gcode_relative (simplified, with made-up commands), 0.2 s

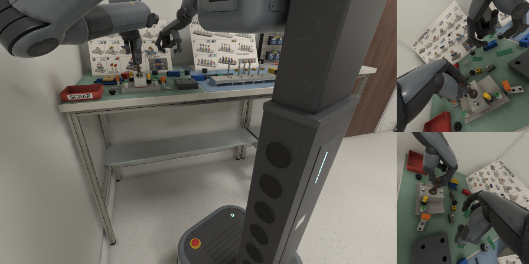R 511 -29 987, 1 1 -100, 89 46 1, 21, tips 17 21 108, 26 72 109, 6 44 75, -13 40 67. L 521 116 967, 7 -4 -100, -92 38 -8, 0, tips 17 -41 122, 24 -58 125, 6 -50 123, -13 -41 58. Base. Camera -278 454 1104, 68 -55 -48, -63 -78 1

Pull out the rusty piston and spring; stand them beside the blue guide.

T1 G91 G1 X0.0 Y0.0 Z0.0 A0.0 B0.0 C0.0 S20.4
T2 G91 G1 X0.0 Y0.3 Z14.8
